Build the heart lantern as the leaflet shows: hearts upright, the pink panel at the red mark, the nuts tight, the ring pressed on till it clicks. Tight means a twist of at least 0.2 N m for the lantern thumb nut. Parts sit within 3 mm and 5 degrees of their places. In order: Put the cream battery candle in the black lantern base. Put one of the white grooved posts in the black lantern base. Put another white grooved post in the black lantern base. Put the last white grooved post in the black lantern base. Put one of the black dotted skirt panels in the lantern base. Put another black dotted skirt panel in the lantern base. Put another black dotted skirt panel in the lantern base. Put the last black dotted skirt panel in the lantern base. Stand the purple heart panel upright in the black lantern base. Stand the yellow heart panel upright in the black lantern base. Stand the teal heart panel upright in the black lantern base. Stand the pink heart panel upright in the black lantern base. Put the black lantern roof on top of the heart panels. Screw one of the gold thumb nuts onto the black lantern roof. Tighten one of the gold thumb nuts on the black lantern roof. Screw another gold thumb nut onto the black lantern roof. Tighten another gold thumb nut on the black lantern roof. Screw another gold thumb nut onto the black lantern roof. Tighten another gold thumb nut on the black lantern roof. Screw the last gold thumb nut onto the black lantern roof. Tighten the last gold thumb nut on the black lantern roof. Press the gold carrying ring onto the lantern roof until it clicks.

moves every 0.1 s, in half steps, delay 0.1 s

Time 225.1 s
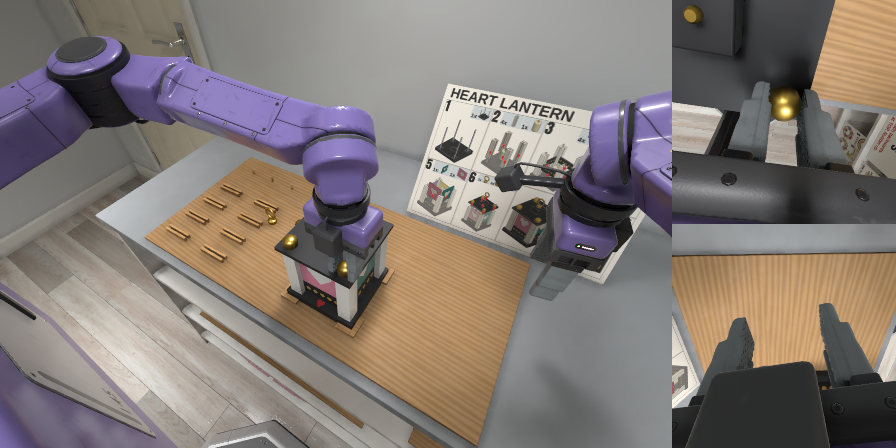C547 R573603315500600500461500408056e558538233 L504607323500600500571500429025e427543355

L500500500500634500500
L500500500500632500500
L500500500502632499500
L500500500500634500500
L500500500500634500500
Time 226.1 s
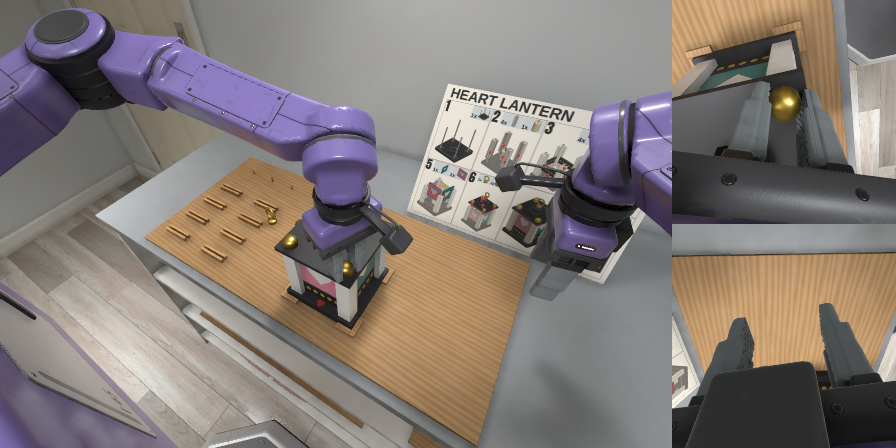C547 R573603315500600500461500408056e558538233 L504607323500600500411500455025e427537354

L500500500500634500500
L500500500500634500500
L500500500500634500500
L500500500500632500500
L500500500500626500500
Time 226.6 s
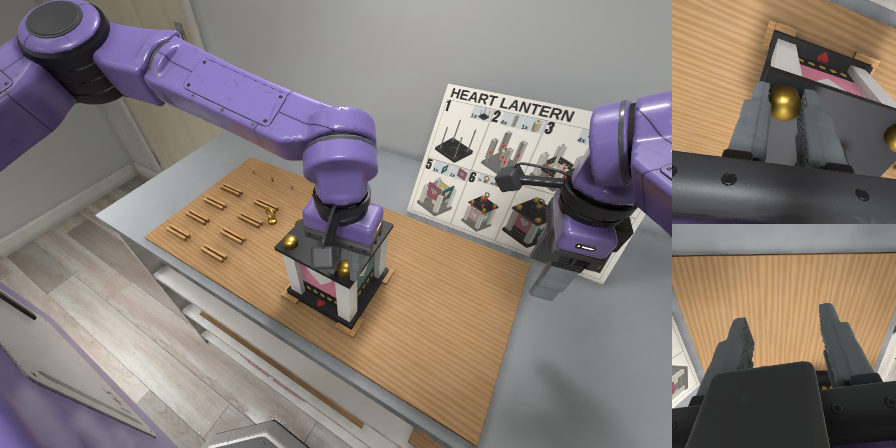C547 R573603315500600500461500408056e558538233 L504607323500600500419500558025e428534353

L500500500500590500500
hold
hold
L500500500500502500500
hold
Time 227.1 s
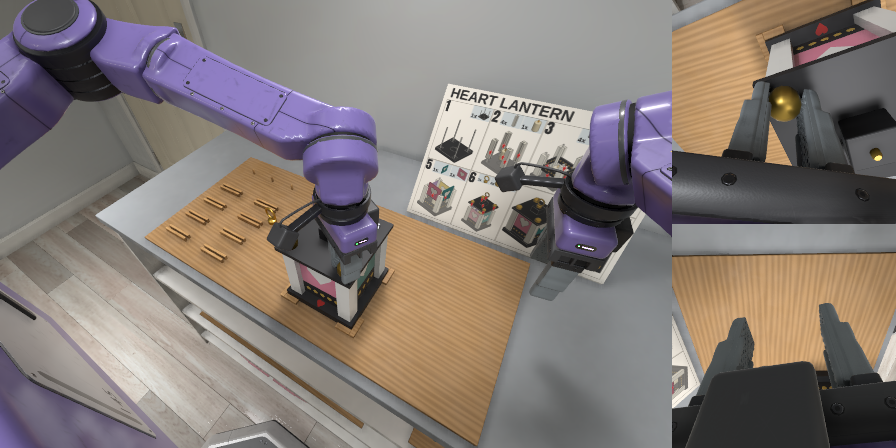C547 R573603315500600500461500408056e558538233 L504607323500600500456500590025e428534352

hold
L500500500500500500514
L500500500500500500511
hold
hold
L498498501500492500500
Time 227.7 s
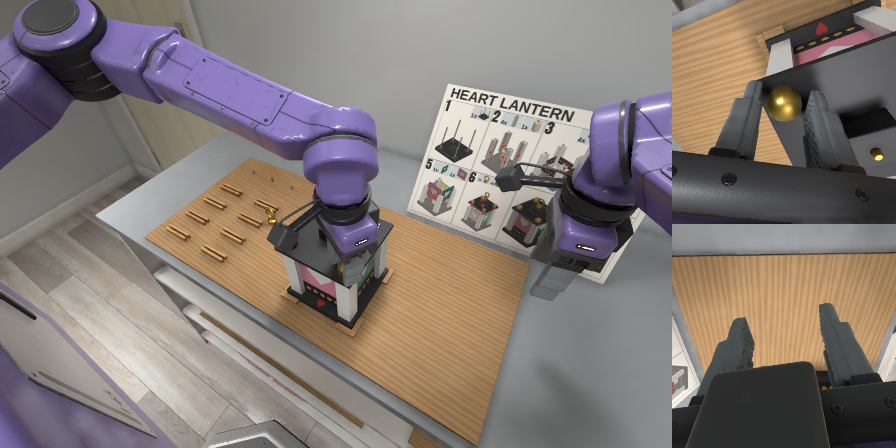C547 R573603315500600500461500408056e558538233 L504607323500600500456500590036e428534352

L498498501500456500500
L498498501500414500500
L500500500500382500500
L500500500500370500500
L500500500500366500500
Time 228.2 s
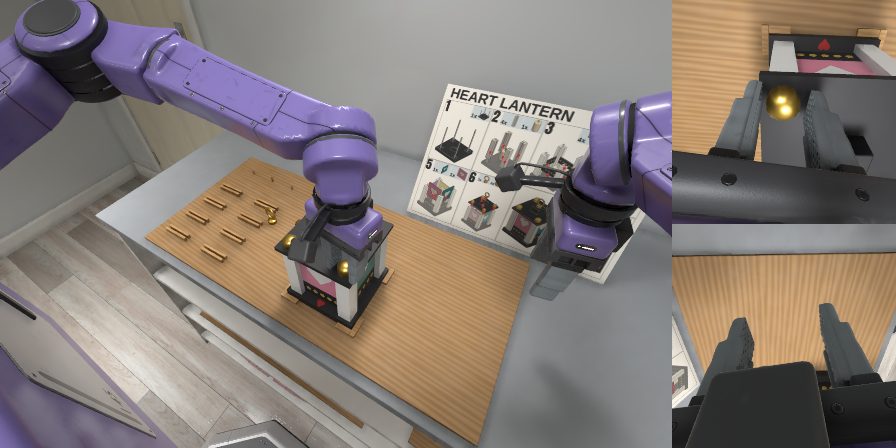C547 R573603315500600500461500408056e558538233 L504607323500600500413500550036e428535353

L500500500500366500500
L500500500502366499500
L500500500502368499500e498518507
L499500498500368500500
L499500498499366498500
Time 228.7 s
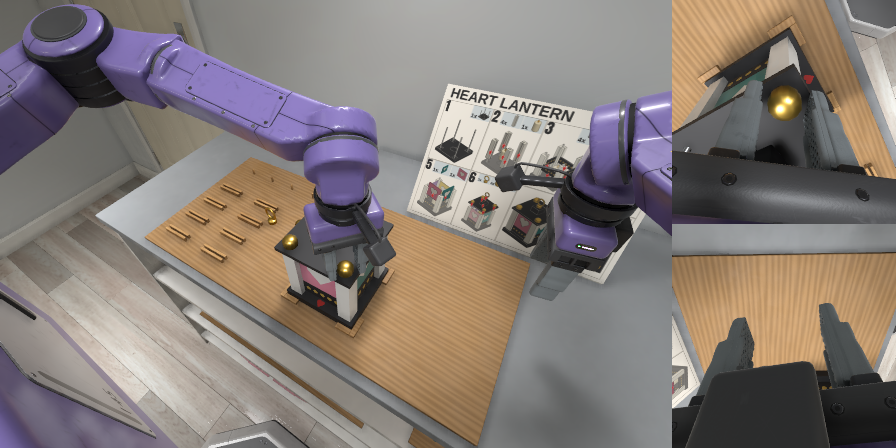C547 R573603315500600500461500408056e558538233 L504607323500600500411500455036e428538354

L500500500499366498500
L500500500500366500500
L498500501500366500500
L500500500500366500500
L500500500502368499500
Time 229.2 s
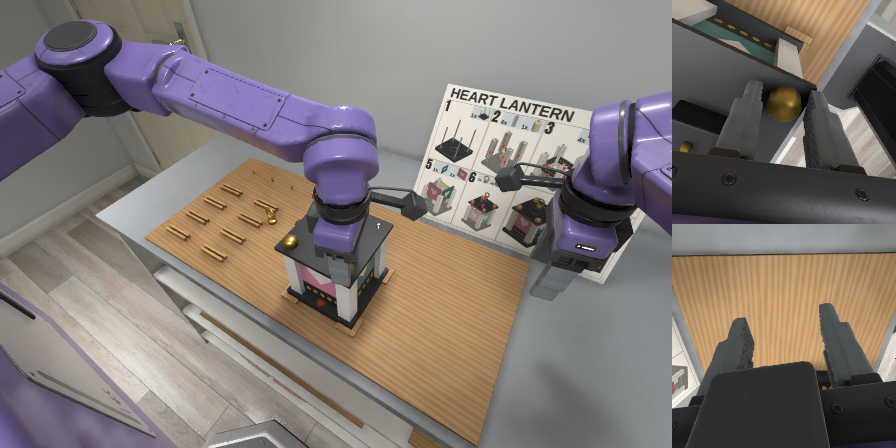C547 R573603315500600500461500408056e558538233 L504607323500600500490500401036e427541355

L500500500500368500500
L498500501500368500500
L498500501500366500500
L499500498500366500500
L500500500500366500500
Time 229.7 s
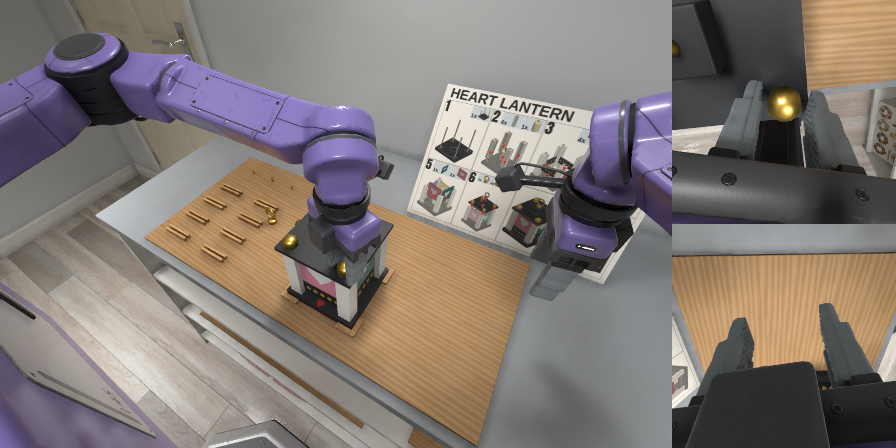C547 R573603315500600500461500408056e558538233 L504607323500600500571500429036e427544356

L500500500500366500500
L500500500500366500500
L500500500500366500500
L500500500500368500500
L498500501500368500500
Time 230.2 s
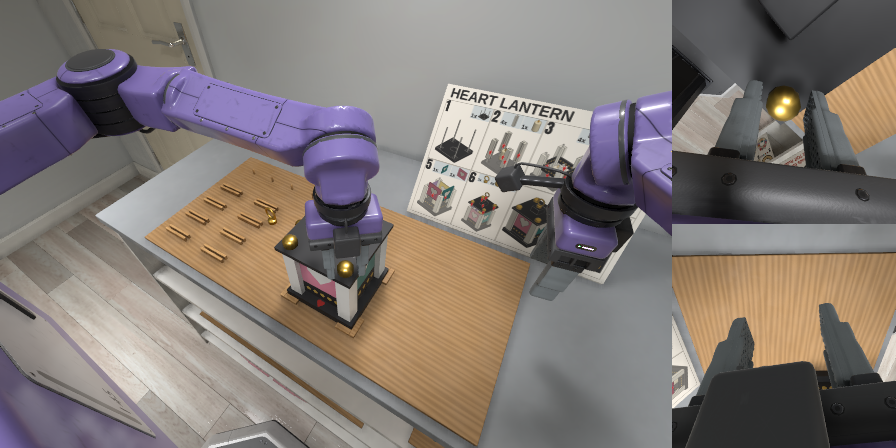C547 R573603315500600500461500408056e558538233 L504607323500600500598500521036e427548356

L498500501500374500500
L500500500500410500500
hold
hold
L499500498500498500464
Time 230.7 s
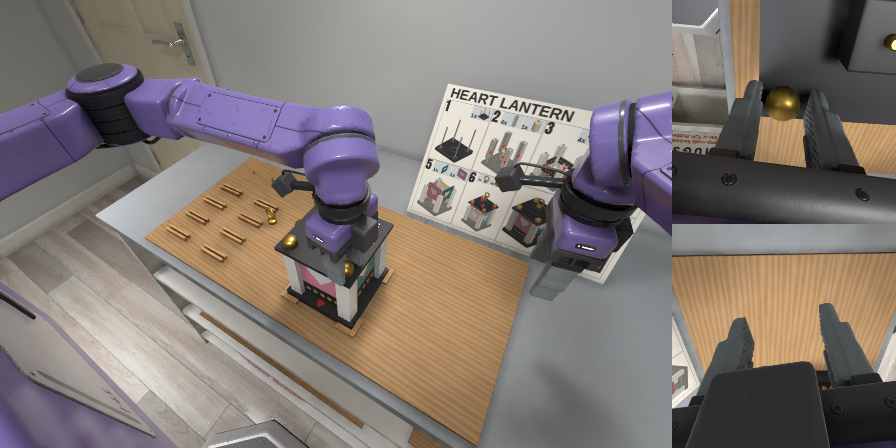C547 R573603315500600500461500408056e558538233 L504607323500600500562500578036e427553356

hold
hold
hold
L498500501500508500500
L498500501500544500500
L498500501500586500500
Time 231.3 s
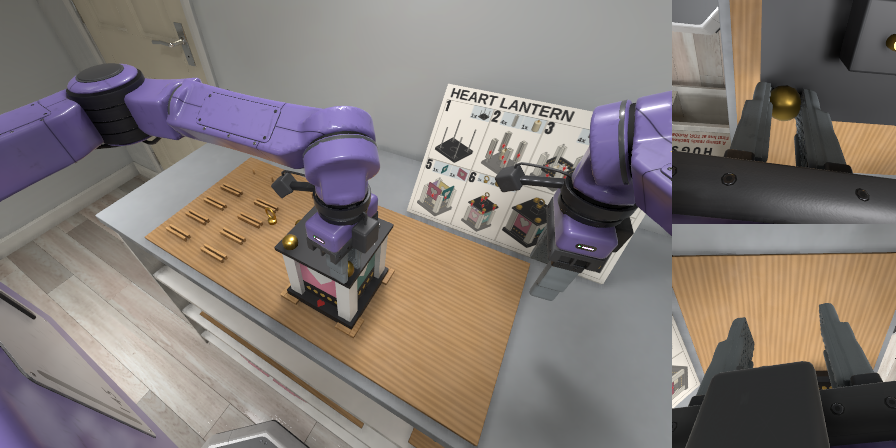C547 R573603315500600500461500408056e558538233 L504607323500600500564500577023e427552356

L498500501500618500500
L498500501500630500500
L498500501502634499500
L498500501502634499500
L500500500502634499500
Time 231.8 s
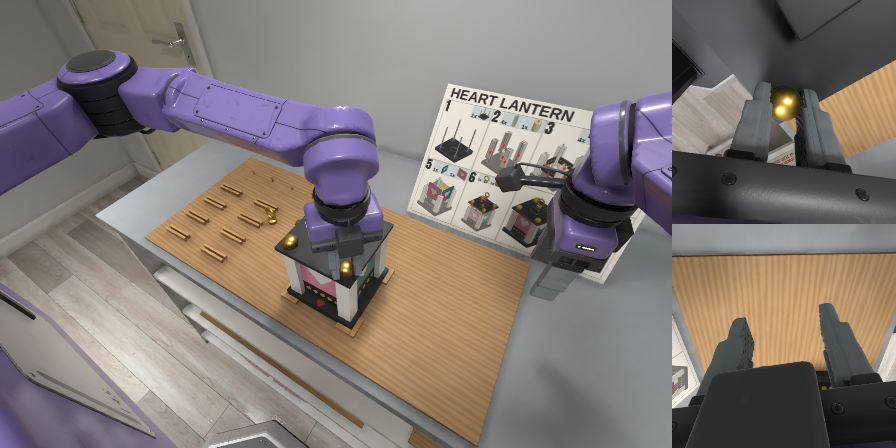C547 R573603315500600500461500408056e558538233 L504607323500600500599500511023e427548356

L500500500500634500500
L500500500500634500500
L500500500502634499500
L500500500502634499500
L500500500500634500500
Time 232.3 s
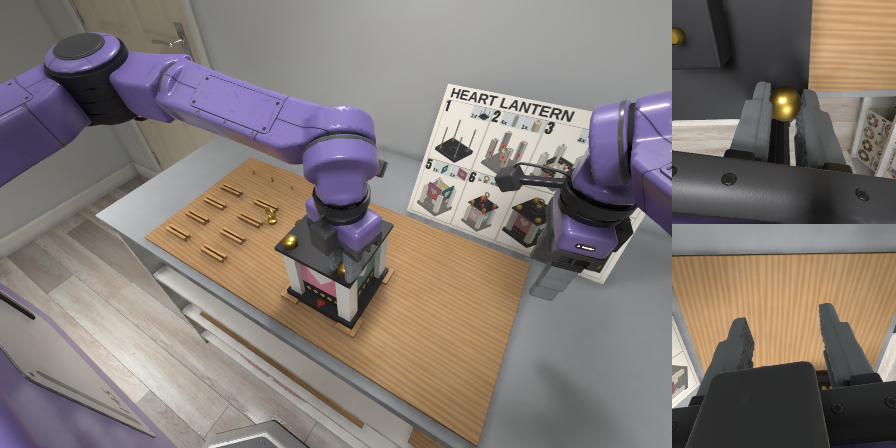C547 R573603315500600500461500408056e558538233 L504607323500600500564500423023e427543355

L500500500500634500500
L500500500500634500500
L500500500500634500500
L500500500500634500500
L500500500500632500500
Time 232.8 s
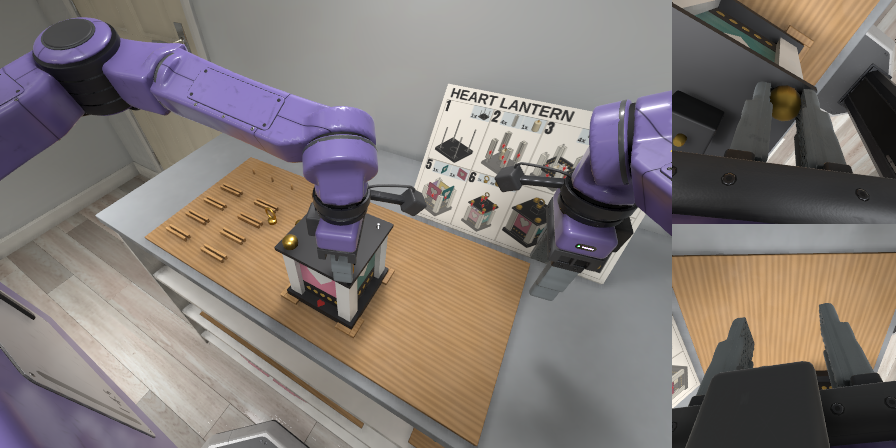C547 R573603315500600500461500408056e558538233 L504607323500600500460500408023e427539354

L500500500500632500500
L500500500500634500500
L500500500500634500500
L500500500500634500500
L500500500500634500500
